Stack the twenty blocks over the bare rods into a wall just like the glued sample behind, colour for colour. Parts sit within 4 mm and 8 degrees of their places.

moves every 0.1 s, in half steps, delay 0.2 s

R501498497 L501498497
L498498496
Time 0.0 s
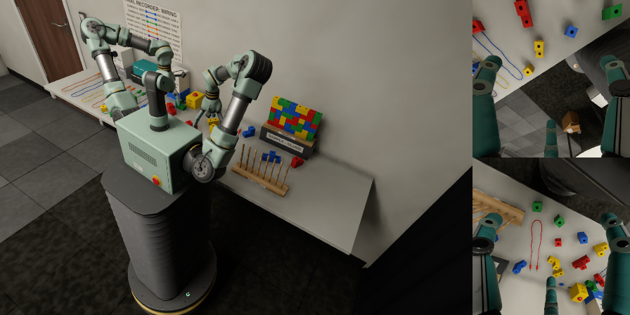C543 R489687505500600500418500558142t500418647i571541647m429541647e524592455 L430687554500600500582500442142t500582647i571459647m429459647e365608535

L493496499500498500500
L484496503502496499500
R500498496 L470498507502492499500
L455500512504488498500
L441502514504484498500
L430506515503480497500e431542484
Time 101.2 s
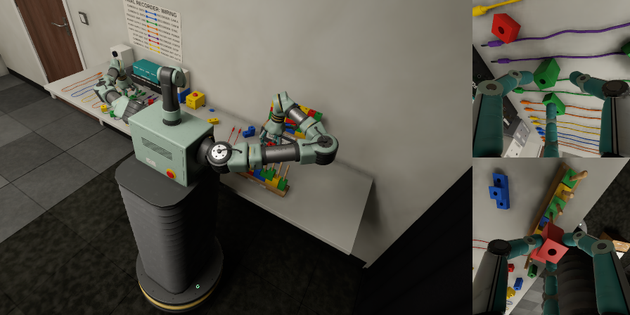C543 R562702493500600499448499414034t500478645i522514646m477513646e593649431 L347744644505595530483531406060t500538646i533481646m467481646e352687555

hold
hold
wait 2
R503506497 L503516497500502500500
R505514497501498502500 L505534496
R505524497 L506536495500504500500
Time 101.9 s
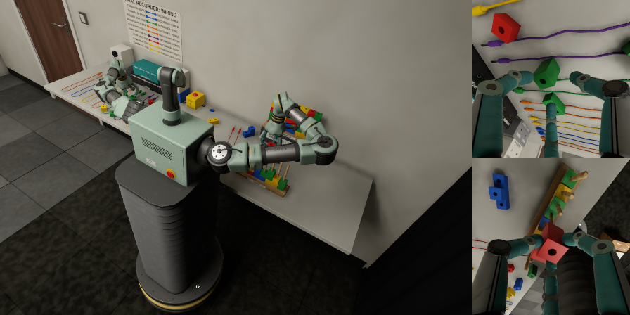C543 R562702493500600499448499414034t500478645i522514646m477513646e593649431 L347744644505595530483531406060t500538646i533481646m467481646e352687556

R505532497 L505522496
R504546498
R503564497
R501590497
R501610497
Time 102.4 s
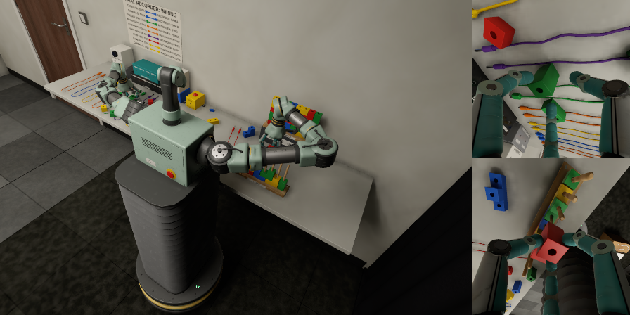C543 R563711494499600499449499414034t500478645i522514646m477513646e594653430 L348749644506595530481531407060t500538646i533481646m467481646e353689556

R501614497
R501602497
R499576498
R498552496
R498528496
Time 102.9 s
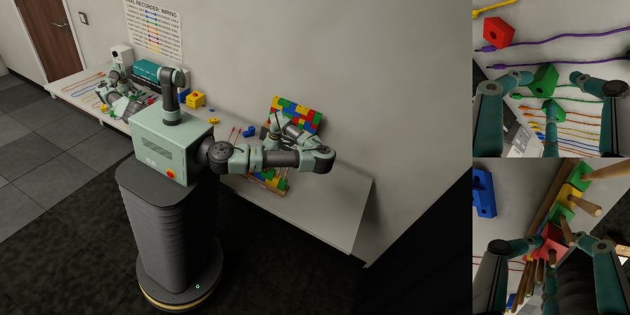C543 R563730494499600499449499414034t500478645i522514646m477513646e595663431 L348749644506595530481531407060t500538646i533481646m467481646e353689556

hold
R501504497
R501500497
hold
hold
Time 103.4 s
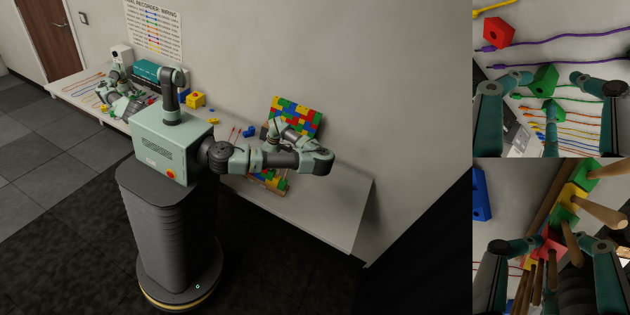C543 R563733494499600499449499414034t500478645i522514646m477513646e596665432 L348749644506595530481531407060t500538646i533481646m467481646e353689556

hold
Rt500501500
L503496497
L505494496
Rt500502499
L504494494
hold
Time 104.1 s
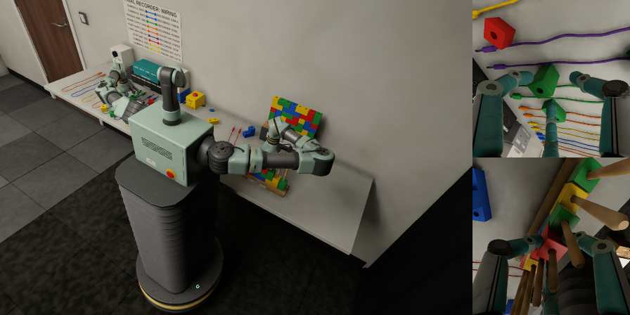C543 R563733494499600499449499414034t500478645i522514646m477513646e595665432 L348749644506595530481531407060t500538646i533481646m467481646e353689556

hold
hold
L501510497
L501522497
L501524497
hold
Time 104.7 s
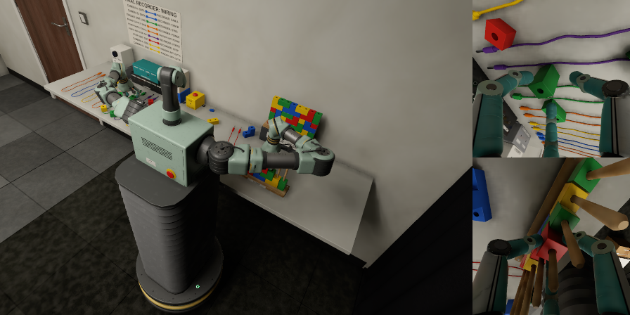C543 R563733494499600499449499414034t500478645i522514646m477513646e596665432 L348749643506595530481531407060t500538646i533481646m467481646e353690556

hold
hold
L502496495
hold
hold
hold
